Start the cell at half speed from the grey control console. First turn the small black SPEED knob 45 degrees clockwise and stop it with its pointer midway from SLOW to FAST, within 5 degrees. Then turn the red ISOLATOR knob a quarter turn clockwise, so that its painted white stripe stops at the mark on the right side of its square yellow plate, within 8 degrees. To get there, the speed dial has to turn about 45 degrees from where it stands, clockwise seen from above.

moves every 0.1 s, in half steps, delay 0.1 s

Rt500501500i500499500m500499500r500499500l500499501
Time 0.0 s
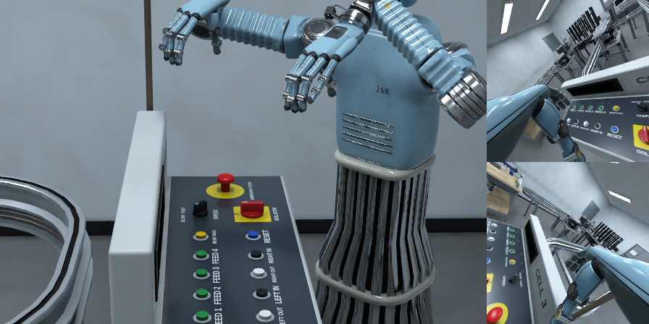C523 R476619699500600500434500425108t516523626i525655627m507655627r489656622l472656603e477616786 L538624636500600500566500575108t516477626i525345627m506345627r489344622l472344603e612619624

R504506497501496504500t500502500r500498500
R509516491501490510500t500505501i500496501m500498500r500494500l500497503
R514528482503484518500t500505500i500495500m500495500
R518540473503478524500t500506502i500495502m500497501r500496500
R520550469503474524500t500503499i500496499m500495500r500496500l501496501
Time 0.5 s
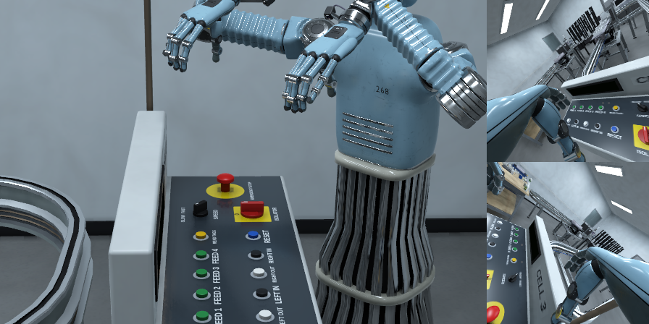C523 R478623697490599501442495419106t516528627i525650628m507651627r489650622l472653606e477618786 L538624636500600500566500575108t516477626i525345627m506345627r489344622l472344603e612619624

R519554465505470522500t500502501i500496499m500495500r500495500l501495500
R517552461506468517500t500504500r500495500l500495500
R513550460508466515500t500505500i500495500m500494500r500495500l500496499
R509550460508466513500t500505499i500495500r500495500l500496500
R507550461510466511500t500504499i500493500m500494500r500495500l500496500
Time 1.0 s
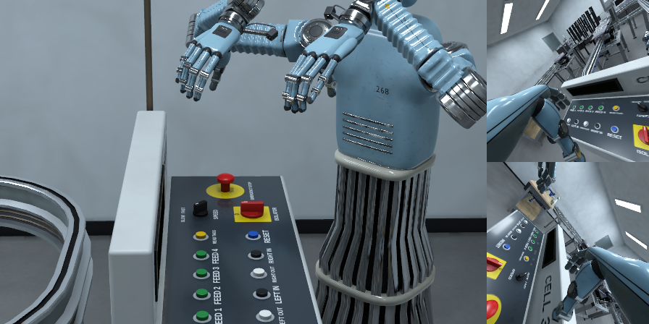C523 R481638686472596502470492405093t516534628i525644627m506644627r489643622l473645607e476627784 L538624636500600500566500575108t516477626i525345627m506345627r489344622l472344603e612619624

R506548459509464509500t500509499i500495500m500495500r500495500l500496500
R506546459509464507500t500510499i500494500m500494500r500495500l500495500
R505548461506464503500t500510500i500494500m500495500r500495500
R501548464506464501500i500494500m500494500r500494500l500495499
R497548464506464503500t500505500i500495500m500495500r500495500
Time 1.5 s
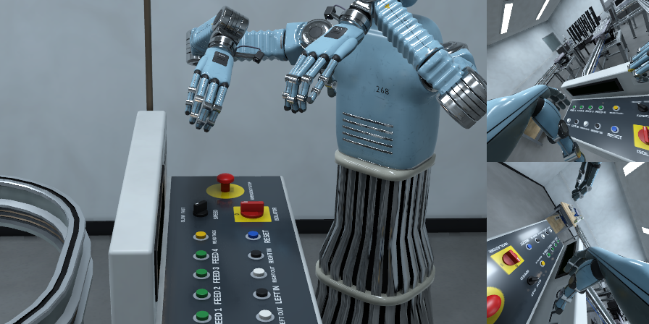C523 R482651675465594499503500400071t516546628i525634627m506635627r489635622l473638607e475635780 L538624636500600500566500575108t516477626i525345627m506345627r489344622l472344603e612619624

R495548464506464503500t500505500i500493500m500494500r500494500l500495500
R495546464506464501500t500505500m500490500r500495500l500495500
R497548466506464501500t500505500i500494500m500494500r500494500l500494500
R499550466506464501500t500505500i500495500m500495500r500495500l500490500
R501550465505464503500t500505500i500495500m500495500r500494500l500494500
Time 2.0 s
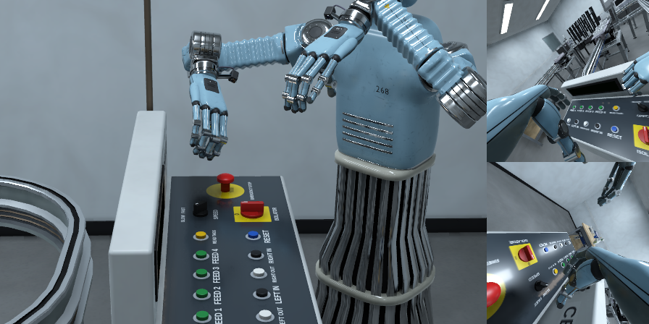C523 R481665665465593493537507408054t517554628i525625627m506625627r489626622l473629606e475642772 L538624636500600500566500575108t516477626i525345627m506345627r489344622l472344603e612619624

R502552469503464504500t500504499i500495500r500495500l500495500
R500552472503464506500t500504499i500495500m500495500r500495500l500495500
R501546478503466506500t500504499i500495500m500495500r500495500
R502536484503474506500t500504500m500498500
R501526490503482506500t500508500i500494500m500496500
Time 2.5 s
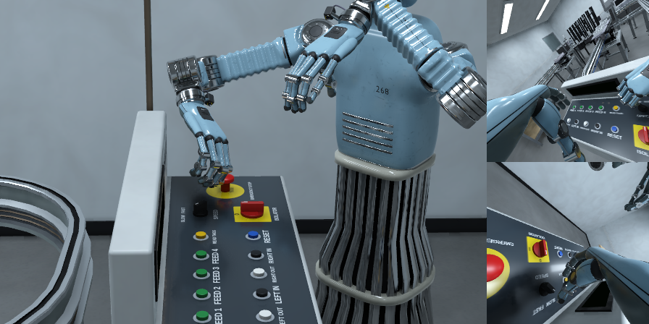C523 R482678657465592485565512425038t517562627i525617627m506617627r489618622l473619606e477649761 L538624636500600500566500575108t516477626i525345627m506345627r489344622l472344603e612619624

R499516494501488504500t499500500i500499500m500499500
R499508496500494502500
hold
hold
R500502502t500501500i500499500m500499500r500499500l500499500
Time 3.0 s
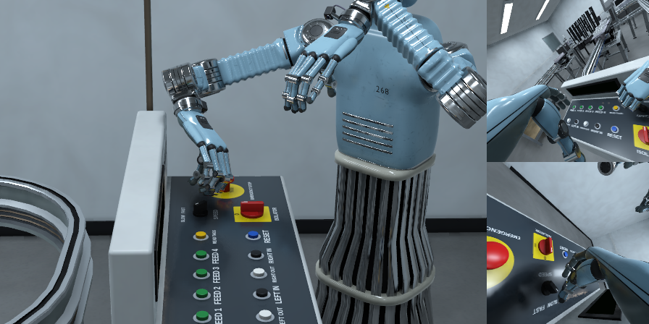C523 R481681655464592483571515431036t516563627i525615627m506616627r489617622l473619606e477650757 L538624636500600500566500575108t516477626i525345627m506345627r489344622l472344603e612619624

R500518498r500498500
R499536496t500504500i500497500r500497500l500497500
R499540496t500502500i500499500
R500534500t500505500i500496500m500498500
R502522502t500500499i500499500m500497500
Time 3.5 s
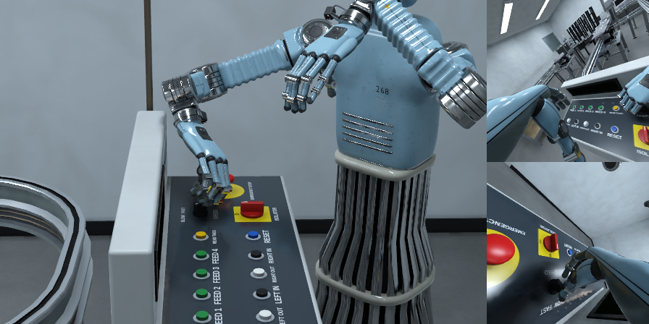C523 R481688655464592483571515431032t516565627i525613627m506615627r489614622l473616606e478653757 L538624636500600500566500575108t516477626i525345627m506345627r489344622l472344603e612619624

R502512500
hold
R500502502
R500500502t500503502i500495501m500495500r500495500l500495500
Rt500505500i500495500
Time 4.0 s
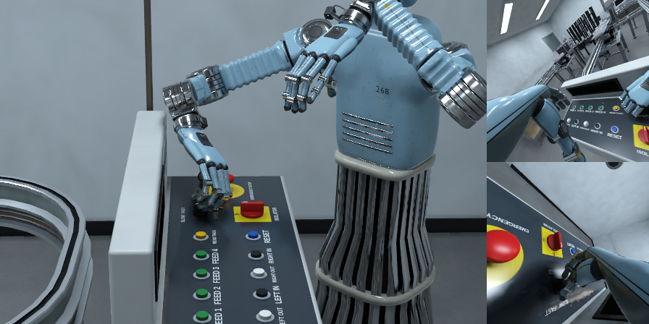C523 R481691655464592483571515431029t516567626i525612627m506612627r489614622l473616606e479655758 L538624636500600500566500575108t516477626i525345627m506345627r489344622l472344603e612619624

Rt500506499i500495500m500495500r500495500l500495500
Rt500505499i500495500m500495500r500495500l500495500
Ri500495500m500495500r500495500l500495500
Ri500495500m500495500r500495500l500495500
Ri500495500m500495500r500495500l500495500
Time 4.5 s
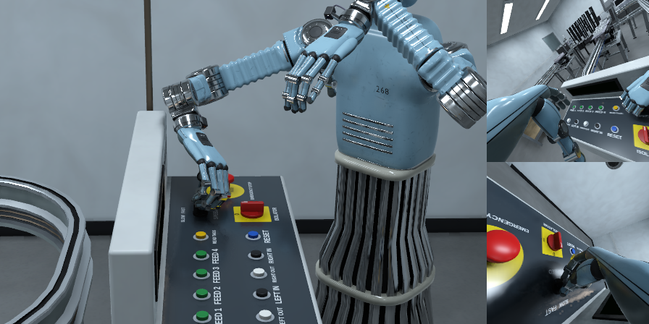C523 R481691655464592483571515431012t516575627i525603627m506604627r489605622l473607606e479655758 L538624636500600500566500575108t516477626i525345627m506345627r489344622l472344603e612619624

Rt500501500i501500500m501500500r500495500l500495500
Rt500506498i500498499m500499499r500495500l500495500
Rt501514495i499494498m500497498
Rt502520492i498488497m499493498
Rt502521491i498487496
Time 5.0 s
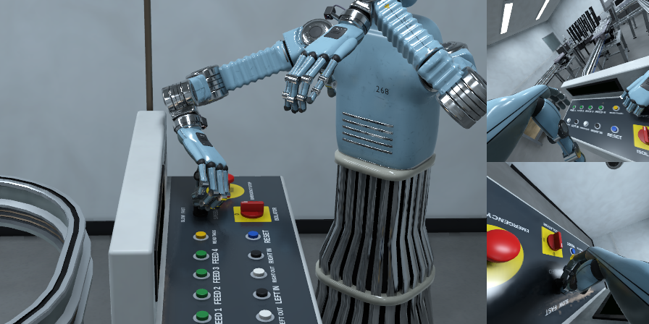C523 R481691655464592483571515431007t516578626i525602627m507602627r489598622l472600606e479655758 L538624636500600500566500575108t516477626i525345627m506345627r489344622l472344603e612619624

Rm500492498
Rt502519492
hold
hold
R502500498500508502500
R502500498500516502500
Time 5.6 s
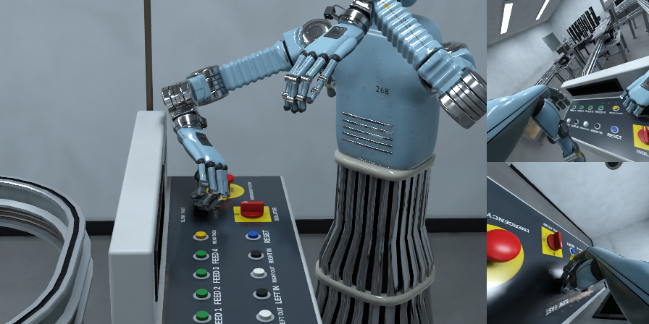C523 R481691655464592483570514430006t516579626i525601627m507603627r489598622l472600606e479655758 L538624636500600500566500575108t516477626i525345627m506345627r489344622l472344603e612619624

R501500496500524500500
R501500496500530500500
R501500496500534502500
R503500495502534502500
R501500496502532500500
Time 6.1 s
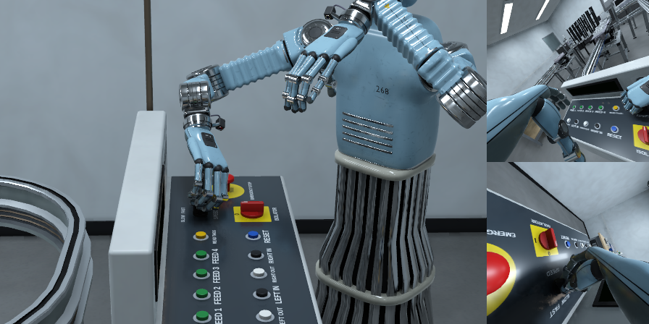C523 R481691655460591493549514414006t516579626i525601627m507603627r489598622l472600606e479656761 L538624636500600500566500575108t516477626i525345627m506345627r489344622l472344603e612619624

R501500496500532500500
R501500494500532500500
R501500494500534500500
R501498494500534500500
R499498494500532500500
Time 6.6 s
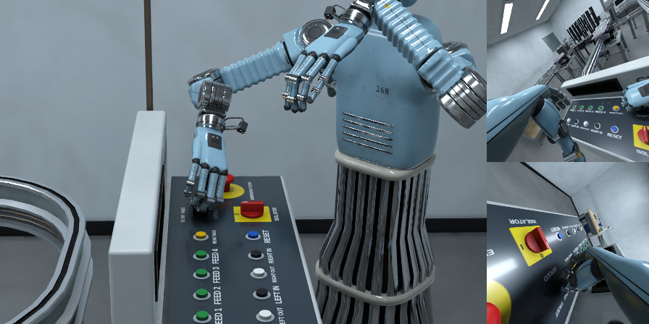C523 R482691654461592505520514403006t516579626i525601627m507603627r489598622l472600606e480658760 L538624636500600500566500575108t516477626i525345627m506345627r489344622l472344603e612619624

R499498494500526502500
R499500496502520502500
R499500496502516500500
R500500498500510500500
hold
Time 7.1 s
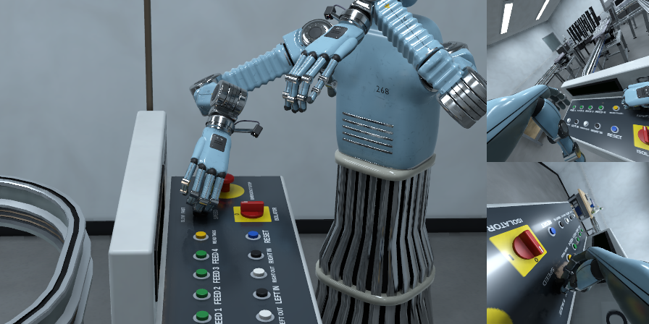C523 R482691654463592513500514401006t516579626i525601627m507603627r489598622l472600606e482661756 L538624636500600500566500575108t516477626i525345627m506345627r489344622l472344603e612619624

Rt504519492m499491497
R500498498502500500500
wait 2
Rt502515494i498490497m500494498
R500498498t501505498i499497499m500498499
R500496498t500499500i500501500m500501500r500501500l500501500
R504492497t500496500i500503500m500503500r500504500l500504500
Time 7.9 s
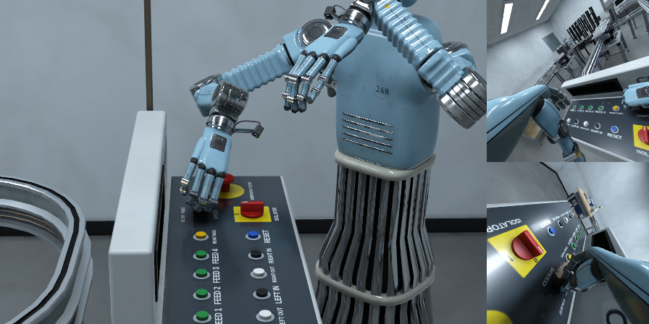C523 R482691654463592514499514401007t516578626i525601627m507603627r489598622l472600606e482661756 L538624636500600500566500575108t516477626i525345627m506345627r489344622l472344603e612619624

R512480498503500495500t500494500i500505500m500505500r500506500l500506500
R524466501504500487500t500496500i500502500m500503500r500506500l500507500
R547460504505500479500t500496501i500508500m500508500r500511500l500512500
R567462505507500475500t500499502i500505500m500504500r500508500l500508500
R581482503508500473500t500494501i500508500m500506500r500509500l500509500
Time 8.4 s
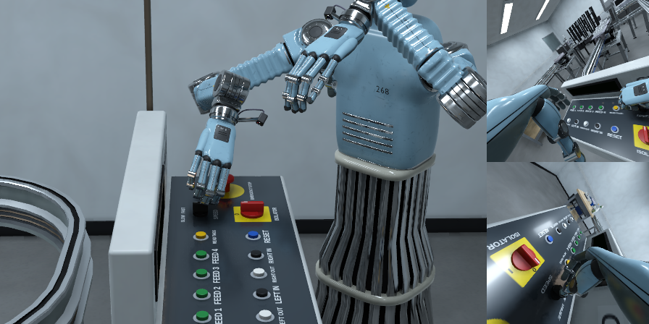C523 R488685654471594516500517401019t516572627i525607627m507608627r489606622l472609606e481658752 L538624636500600500566500575108t516477626i525345627m506345627r489344622l472344603e612619624

R585506502510498472500t500498499i500502500m500501500r500503500l500503500
R569524502509498475500t500496499i500503500m500503500r500503500l500503500
R545532502505500479500t500497499
R525532505504500485500t500497498
R515526504503500490500t500501501i500495500m500495500r500495500l500495500
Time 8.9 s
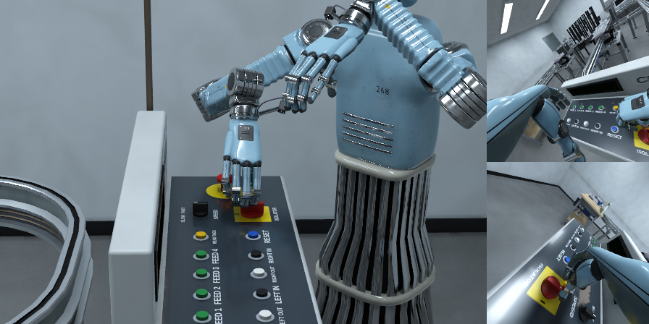C523 R507687655493597523505523403031t516566628i525614627m507614627r489614622l472617606e484662747 L538624636500600500566500575108t516477626i525345627m506345627r489344622l472344603e612619624

R508518503t500509499m500495500
R502510502502500498500t500506501m500495500r500495500l500495500
R500504500t500506498i500495500m500495500r500495500l500495500
Rt500503499i500495500m500495500r500495500l500495500
Rm500495500r500495500l500495500
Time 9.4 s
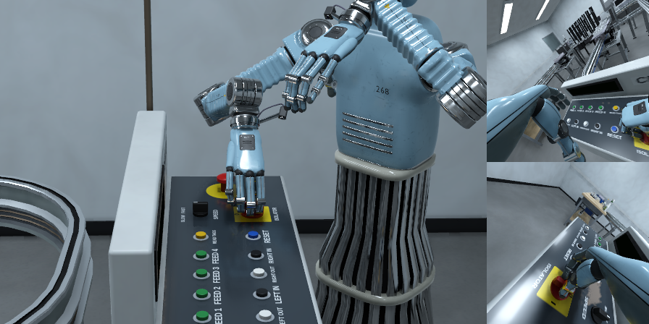C523 R509691656498597525507525403021t516572628i525609627m507609627r489609622l472612606e485664747 L538624636500600500566500575108t516477626i525345627m506345627r489344622l472344603e612619624

Ri500495501m500495500r500495500l500495500
Ri500495500m500495500r500495500l500495500
Rt500497501i500495500m500495500r500495500l501495500
Rt500507498i500498499m500499499r500496500
Rt501516495i499494498m500497498l500498500
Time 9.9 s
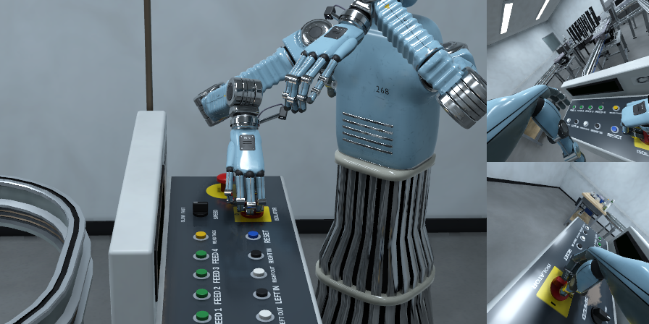C523 R510691655498597524507524403011t516574627i525602628m507602628r489601622l472603606e485664747 L538624636500600500566500575108t516477626i525345627m506345627r489344622l472344603e612619624

Rt502523491i498490496m499495497r500497499
Rt502523491i498488496m499493498r500496499
R500500500500502500500t502521491i498487496
R500498500500510500500t503521491m500492498
R498498500500520500500r500495498
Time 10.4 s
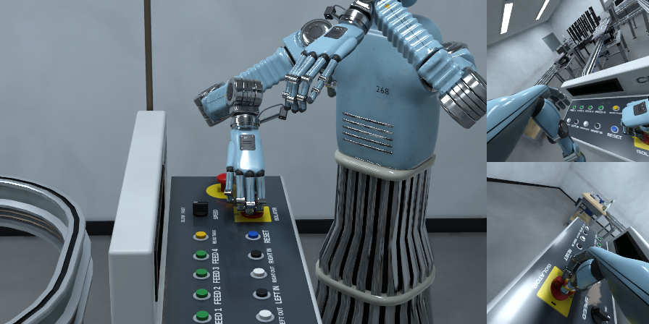C523 R510691656498597524506524403007t515578626i525601627m506603627r489600623l472601606e485664748 L538624636500600500566500575108t516477626i525345627m506345627r489344622l472344603e612619624

R498500500500528500500
R498500500502534500500
R498500500502538500500r500495498
R498500500502540500500
R498500500502540500500
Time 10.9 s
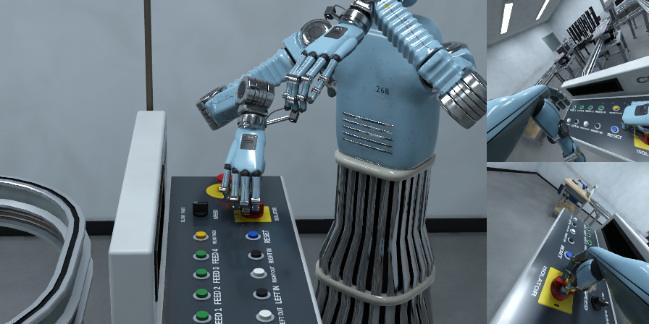C523 R509691656505597523481523405007t515578626i525601627m507603627r489602622l472601606e487667746 L538624636500600500566500575108t516477626i525345627m506345627r489344622l472344603e612619624

R498502500502538500500
R498502502502538500500
R498502502502538500500
R498502500502538500500
R498502500502536500500
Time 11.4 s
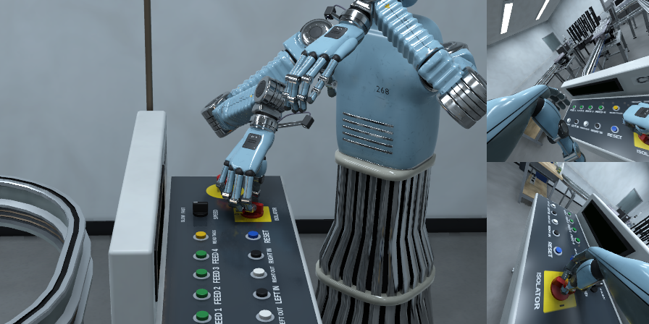C523 R509691656513597519448523418007t515578626i525601627m507603627r489602622l472601606e491669740 L538624636500600500566500575108t516477626i525345627m506345627r489344622l472344603e612619624

R498502500502536498500
R498502502502538498500e516498468
R500502502502538500500e505482467
R500502500502536500500e491462467
R500502500502536498500e475436467
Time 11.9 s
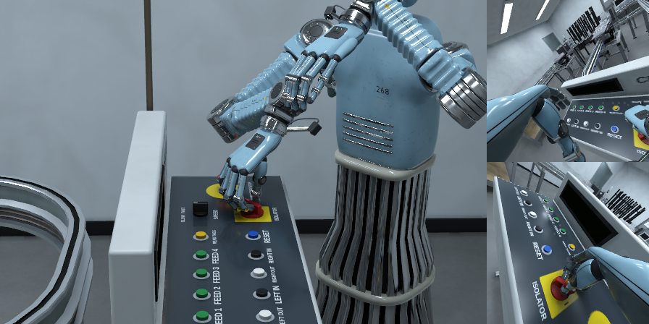C523 R509691656519597514423523441007t515578626i525601627m507603627r489602622l472601606e495669732 L538624636500600500566500575108t516477626i525345627m506345627r489344622l472344603e612619624

R500502500502538498500e471420466
R500502502502538498500e479418465
R502502502502536498500e489426465
R500502502502536498500e497434466
R500502502502536498500e503442467
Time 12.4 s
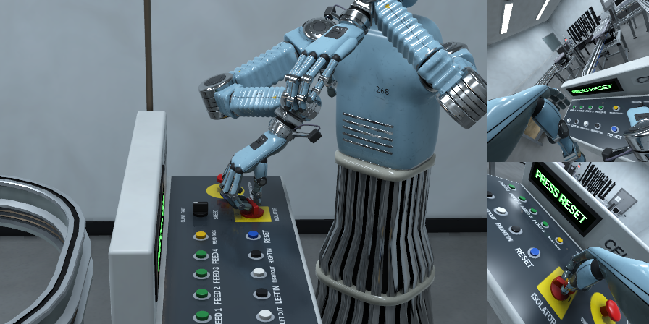C523 R509691656522597506407523472007t515578626i525601627m507603627r489601622l472601606e489650723 L538624636500600500566500575108t516477626i525345627m506345627r489344622l472344603e612619624

R502502502502530498500e506456473
R502502502502524498500e505470479
R502502502502516498500e504482487
R502502502502510498500e503490494
Re502494498
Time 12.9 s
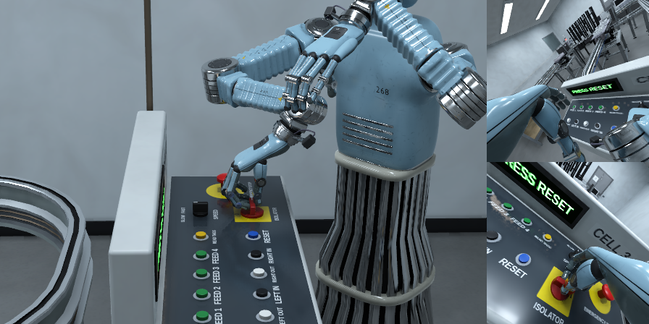C523 R509691656523597500403523497007t515578626i525601627m507603627r489601622l472601606e491639716 L538624636500600500566500575108t516477626i525345627m506345627r489344622l472344603e612619624

hold
R502502500
hold
Rt503515494i499491497m500493498r500497500
R502500502t501505498i500497499m500498499r500499500
Rt500499500i500501500m500501500r500501500l500501500e498488500
R502498500t500497500i500503500m500503500r500503500l500504500
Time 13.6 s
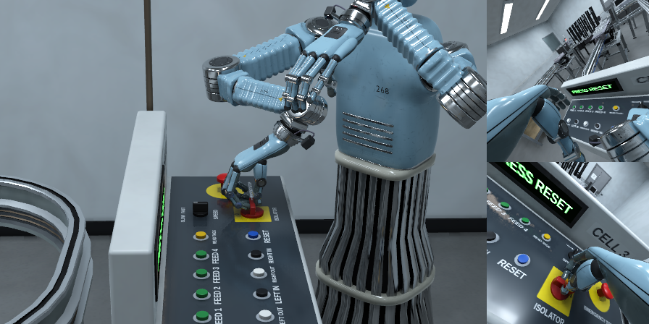C523 R509691656523597500403523499007t515578626i525601627m507603627r489602622l472601606e491638716 L538624636500600500566500575108t516477626i525345627m506345627r489344622l472344603e612619624

R500492502500500498500t500499500i499501500m500502500r500501500l500502500e496478499
R503474504500494498500t500497500i500502500m500503500r500503500l500503500e490460503
R503454508500486500500t500496501i500506500m500505500r500506500l500508500e485440510
R496432517500478500500t500487502i500520500m500517500r500517500l500517500e477412523
R487420526500472500500t501490502i500506500m500504500r500505500l500508500e474390542
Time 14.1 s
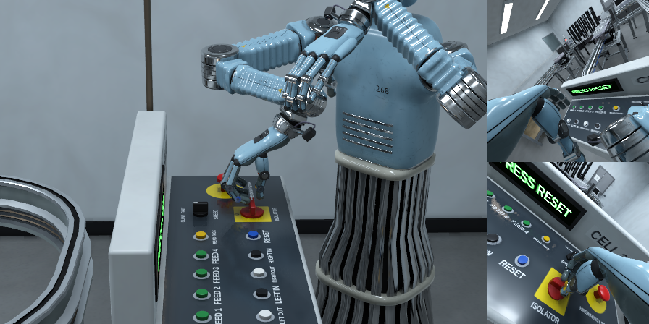C523 R510686657524597501403524494016t515574626i525606627m507608627r489607622l472606607e489629717 L538624636500600500566500575108t516477626i525345627m506345627r489344622l472344603e612619624

R479418539500470500500t501490501i500511500m500512500r500512500l501512499e471388565
R473424550502470498500t501484501i500517500m500519500r500518500l501518499e469414583
R471440555502472498500t501474499i500530500m499526502r500530500l500532500e472450587
R474450548500478500500t500469499i500528500m499525500r500527500l500529498
R481468537502484500500t500474498m500519499r500518499l500517497
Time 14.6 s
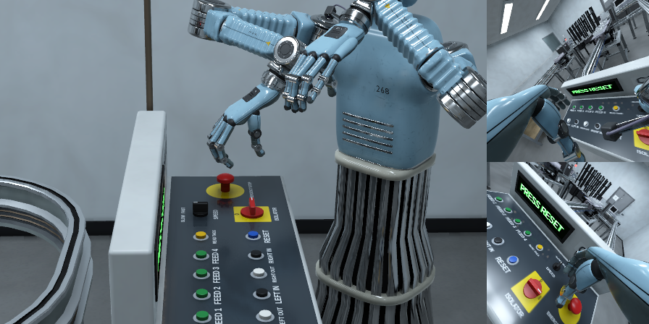C523 R505668666523597507408524470058t516555629i525629628m507630628r489629623l473630607e481605735 L538624636500600500566500575108t516477626i525345627m506345627r489344622l472344603e612619624

R489480524502490500500t500483497i500510499m500513498r500510499l501504499 L502498500
R496492513t500491497r500506500l500501500
R499498504500498500500r500504500l500502499
Rm500501500
Ri500501500
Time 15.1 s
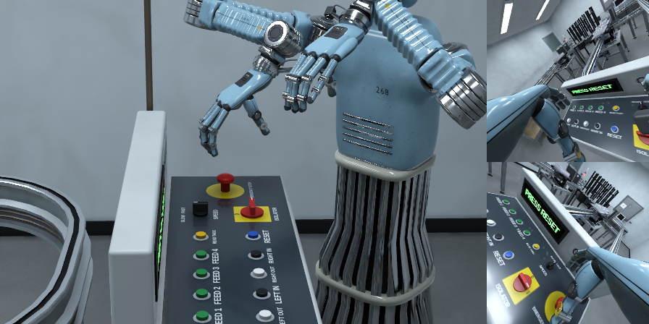C523 R501661674522597510412524460108t516524627i525654627m506655627r489656622l472654605e478602745 L538624636500600500566500575108t516477626i525345627m506345627r489344622l472344603e612619624

hold
Rt500499500
hold
hold
hold
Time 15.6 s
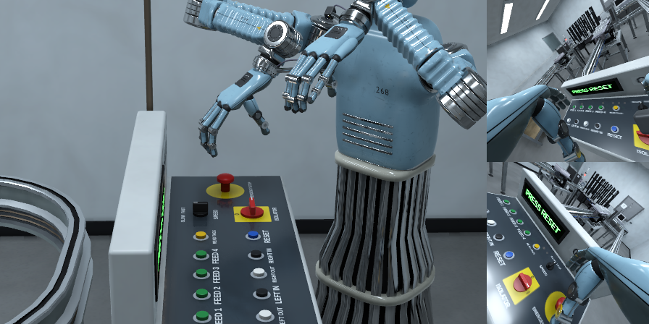C523 R501661674522597510412524460108t516523626i525655627m506655627r489656622l472656603e478602745 L538624636500600500566500575108t516477626i525345627m506345627r489344622l472344603e612619624

hold
hold
hold
hold
hold
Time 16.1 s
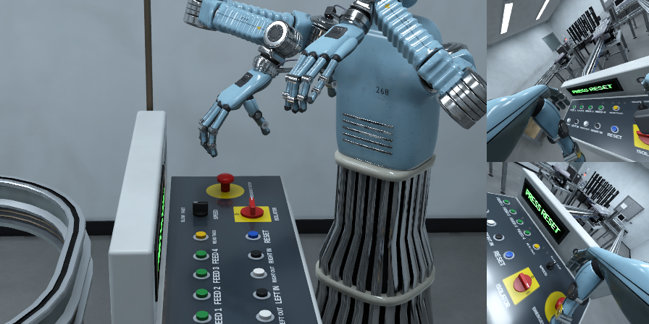C523 R501661674522597510412524460108t516522626i525655627m506655627r489656622l472656603e478602745 L538624636500600500566500575108t516477626i525345627m506345627r489344622l472344603e612619624

done
